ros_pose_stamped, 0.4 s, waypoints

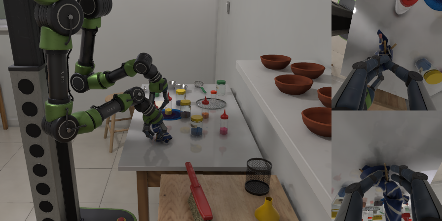R 353 74 37, 5 35 -93, -99 15 0, 16, tips 0 -17 145, 12 16 147, -12 16 146. L 362 159 126, 1 -11 -99, 89 45 -4, 0, tips 0 4 142, 12 -3 144, -12 -6 145. Base. Camera 507 -1347 728, -7 93 -37, 100 7 -1
right_pose: {position: {x: 0.3529, y: 0.0741, z: 0.0367}, orientation: {x: -0.641, y: 0.746, z: 0.119, w: 0.136}}
right_gripper: {position: 0.0162}
right_thumb: {thumb_x: 0.0000, thumb_y: -0.0171, thumb_z: 0.1454}
right_index: {index_x: 0.0115, index_y: 0.0163, index_z: 0.1466}
right_middle: {middle_x: -0.0115, middle_y: 0.0161, middle_z: 0.1463}
left_pose: {position: {x: 0.3619, y: 0.1589, z: 0.1263}, orientation: {x: 0.524, y: 0.850, z: -0.043, w: 0.034}}
left_gripper: {position: 0.0000}
left_thumb: {thumb_x: 0.0000, thumb_y: 0.0040, thumb_z: 0.1422}
left_index: {index_x: 0.0115, index_y: -0.0032, index_z: 0.1439}
left_middle: {middle_x: -0.0115, middle_y: -0.0059, middle_z: 0.1453}
base: {forward: 0.0000, left: 0.0000, turn_left: 0.000}

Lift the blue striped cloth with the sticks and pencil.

right_pose: {position: {x: 0.3528, y: 0.0761, z: 0.0367}, orientation: {x: -0.638, y: 0.743, z: 0.137, w: 0.153}}
right_gripper: {position: 0.0161}
right_thumb: {thumb_x: 0.0000, thumb_y: -0.0169, thumb_z: 0.1453}
right_index: {index_x: 0.0115, index_y: 0.0164, index_z: 0.1465}
right_middle: {middle_x: -0.0115, middle_y: 0.0163, middle_z: 0.1462}
left_pose: {position: {x: 0.3620, y: 0.1569, z: 0.1323}, orientation: {x: 0.522, y: 0.851, z: -0.043, w: 0.034}}
left_thumb: {thumb_x: 0.0000, thumb_y: -0.0012, thumb_z: 0.1399}
left_index: {index_x: 0.0115, index_y: 0.0002, index_z: 0.1426}
left_middle: {middle_x: -0.0115, middle_y: 0.0011, middle_z: 0.1423}
base: {forward: 0.0000, left: -0.0001, turn_left: 0.000}
